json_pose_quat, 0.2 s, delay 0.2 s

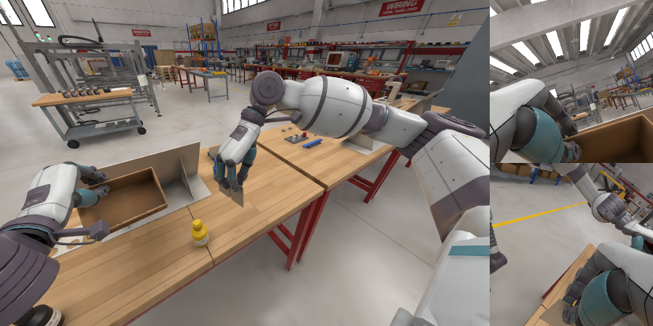R 505 -224 1106, 1 5 -100, -20 98 5, 0, tips 21 48 153, 30 66 154, 6 68 154. L 676 80 1126, 70 -28 -66, -70 -7 -71, 0, tips 22 -49 153, 31 -67 154, 6 -68 154. Base. Head -34 34. Camera 209 -50 1411, 68 -46 -57, -56 -83 0
{"right": {"position": [0.505, -0.224, 1.106], "rotation": [0.010, -0.102, 0.994, 0.024], "gripper": 0.000, "thumb": [0.021, 0.048, 0.153], "index": [0.030, 0.066, 0.154], "middle": [0.006, 0.068, 0.154]}, "left": {"position": [0.676, 0.080, 1.126], "rotation": [0.172, -0.629, 0.658, -0.376], "gripper": 0.000, "thumb": [0.022, -0.049, 0.153], "index": [0.031, -0.067, 0.154], "middle": [0.006, -0.068, 0.154]}, "base": [0.000, 0.000, 0.000], "head": [-0.599, 0.602]}

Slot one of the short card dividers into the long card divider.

{"right": {"thumb": [0.023, 0.062, 0.149], "index": [0.029, 0.056, 0.150], "middle": [0.006, 0.063, 0.152]}, "left": {"position": [0.677, 0.091, 1.089], "rotation": [0.104, -0.679, 0.656, -0.313], "thumb": [0.026, -0.074, 0.142], "index": [0.029, -0.050, 0.146], "middle": [0.007, -0.057, 0.148]}}
